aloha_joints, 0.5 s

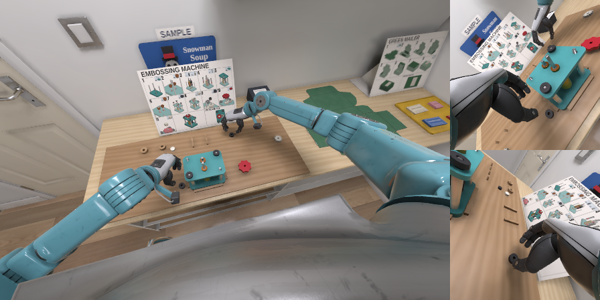R joints 56 34 -66 69 84 -45 -37, 555 -163 70, 2 5 -100, 55 83 6, 38, tips 15 20 124, 24 73 125, 7 74 125. L joints 25 36 -56 137 8 -87 51, 354 102 138, 5 -2 -100, -96 29 -5, 39, tips 16 -20 125, 24 -73 125, 7 -74 126. Torso joints 381. Base. Camera 112 -17 623, 52 -13 -85, -24 -97 0
[0.432, 0.636, -0.974, 2.383, 0.143, -1.510, 0.886, 0.40, 0.016, -0.020, 0.125, 0.024, -0.073, 0.125, 0.007, -0.074, 0.126, 0.970, 0.593, -1.154, 1.206, 1.472, -0.777, -0.647, 0.40, 0.015, 0.020, 0.124, 0.024, 0.073, 0.125, 0.007, 0.074, 0.125, 0.381, 0.000, 0.000, 0.000]

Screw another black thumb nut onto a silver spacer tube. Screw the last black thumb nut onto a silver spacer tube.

[0.275, 0.522, -1.036, 2.152, -0.193, -1.473, 1.126, 0.40, 0.016, -0.020, 0.125, 0.024, -0.073, 0.126, 0.007, -0.074, 0.126, 0.950, 0.552, -1.138, 1.107, 1.499, -0.755, -0.736, 0.39, 0.014, 0.020, 0.124, 0.024, 0.073, 0.125, 0.007, 0.073, 0.125, 0.381, 0.000, 0.000, 0.000]
